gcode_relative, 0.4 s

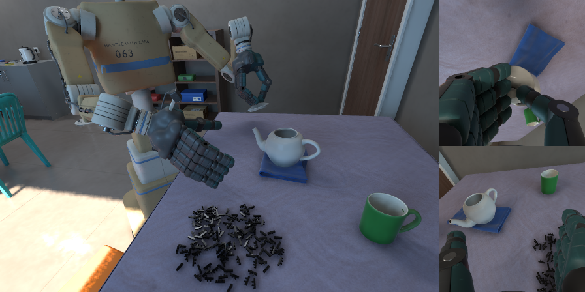R 731 26 193, 33 82 -47, 85 -47 -23, 156, tips 0 -96 181, 43 94 184, 14 94 184, -14 94 184, -43 94 184. L 519 334 211, 39 -1 -92, 35 93 14, 7, tips 0 21 180, 43 -12 183, 14 -12 183, -14 -12 183, -43 -12 183. Camera 1206 -224 490, -77 42 -49, 51 86 -7

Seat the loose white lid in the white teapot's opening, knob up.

T1 G91 G1 X0.4 Y-0.1 Z-0.2
T2 G91 G1 X91.1 Y-1.7 Z4.3 A-3.5 B6.8 C5.5 S0.0
